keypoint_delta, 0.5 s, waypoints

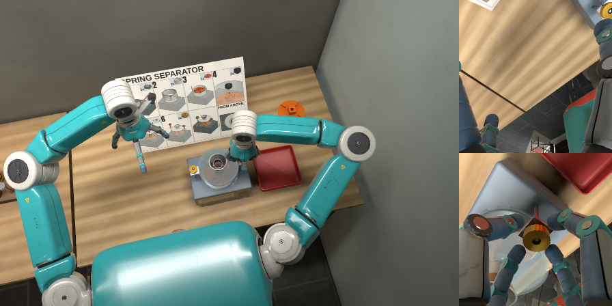R 32 1080 456, 0 100 -1, 10 0 -100, 34, tips 0 -24 123, 24 0 123, 0 23 123, -24 0 123. L -258 933 449, 0 100 0, 98 0 21, 126, tips 0 73 123, 96 0 109, 0 -73 123, -96 0 109. Base. Camera 1246, -1 92 40, 100 1 0

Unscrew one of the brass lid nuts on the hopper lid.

R500500499554501481447501522t500500500i499500500m500500500r500500500 L500500500500500500500500500t500500500i500500500r500500500 B500500500
